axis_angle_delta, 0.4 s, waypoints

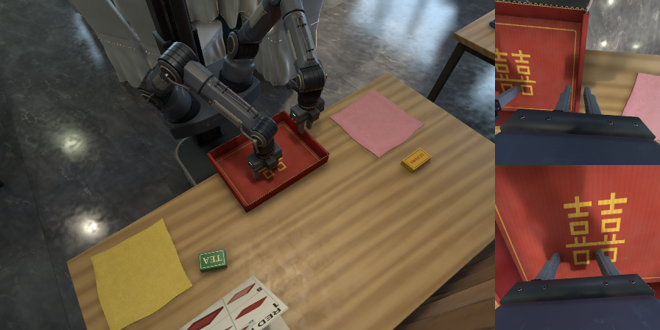R 560 -47 795, 1 0 -100, 2 100 0, 70. L 525 155 858, 0 0 -100, 3 100 0, 24. Base. Camera 1035 -358 1706, -49 25 -83, 56 83 -8

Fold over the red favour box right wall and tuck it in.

right position: -0.1 -0.1 -1.0; rotation: -0.85 0.53 -0.01 0.3; gripper: 7.0
left position: 0.0 0.1 0.2; gripper: 0.0
base: 0.0 0.0 0.0
